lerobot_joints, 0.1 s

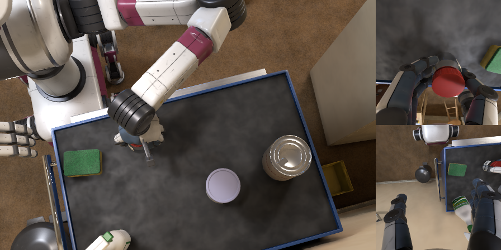R joints 169 6 65 74 -27 -99 -32, 461 3 1257, 0 0 -100, 0 100 0, 126, tips 0 -75 145, 23 74 147, 0 74 147, -23 74 147. L joints 154 62 62 122 -64 -92 146, 457 286 1032, 1 0 -100, 0 -100 0, 53, tips 0 52 145, 23 -9 147, 0 -19 147, -23 -11 147. Torso joints 132. Camera 691 338 2023, -23 6 -97, 26 97 0
{"right_j1.pos": 169.2, "right_j2.pos": 6.2, "right_j3.pos": 65.2, "right_j4.pos": 73.6, "right_j5.pos": -26.8, "right_j6.pos": -99.0, "right_j7.pos": -32.2, "right_grip.pos": 100, "right_thumb_x.pos": 0.0, "right_thumb_y.pos": -75.3, "right_thumb_z.pos": 145.1, "right_index_x.pos": 23.0, "right_index_y.pos": 73.6, "right_index_z.pos": 146.7, "right_middle_x.pos": 0.0, "right_middle_y.pos": 73.6, "right_middle_z.pos": 146.7, "right_ring_x.pos": -23.0, "right_ring_y.pos": 73.6, "right_ring_z.pos": 146.7, "left_j1.pos": 153.7, "left_j2.pos": 61.9, "left_j3.pos": 62.3, "left_j4.pos": 122.5, "left_j5.pos": -64.2, "left_j6.pos": -92.2, "left_j7.pos": 145.8, "left_grip.pos": 42, "left_thumb_x.pos": 0.0, "left_thumb_y.pos": 51.6, "left_thumb_z.pos": 144.7, "left_index_x.pos": 23.0, "left_index_y.pos": -8.6, "left_index_z.pos": 146.8, "left_middle_x.pos": 0.0, "left_middle_y.pos": -19.4, "left_middle_z.pos": 146.6, "left_ring_x.pos": -23.0, "left_ring_y.pos": -11.0, "left_ring_z.pos": 147.5, "t1.pos": 132.1}

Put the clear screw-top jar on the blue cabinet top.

{"right_j1.pos": 168.7, "right_j2.pos": 6.1, "right_j3.pos": 65.1, "right_j4.pos": 73.6, "right_j5.pos": -26.9, "right_j6.pos": -98.8, "right_j7.pos": -32.4, "right_grip.pos": 100, "right_thumb_x.pos": 0.0, "right_thumb_y.pos": -75.3, "right_thumb_z.pos": 145.1, "right_index_x.pos": 23.0, "right_index_y.pos": 73.6, "right_index_z.pos": 146.8, "right_middle_x.pos": 0.0, "right_middle_y.pos": 73.6, "right_middle_z.pos": 146.8, "right_ring_x.pos": -23.0, "right_ring_y.pos": 73.6, "right_ring_z.pos": 146.8, "left_j1.pos": 152.4, "left_j2.pos": 62.3, "left_j3.pos": 61.5, "left_j4.pos": 123.4, "left_j5.pos": -65.4, "left_j6.pos": -91.0, "left_j7.pos": 146.1, "left_grip.pos": 31, "left_thumb_x.pos": 0.0, "left_thumb_y.pos": 36.2, "left_thumb_z.pos": 144.3, "left_index_x.pos": 23.0, "left_index_y.pos": -1.9, "left_index_z.pos": 144.1, "left_middle_x.pos": 0.0, "left_middle_y.pos": -12.4, "left_middle_z.pos": 144.5, "left_ring_x.pos": -23.0, "left_ring_y.pos": -1.0, "left_ring_z.pos": 143.6, "t1.pos": 133.0}
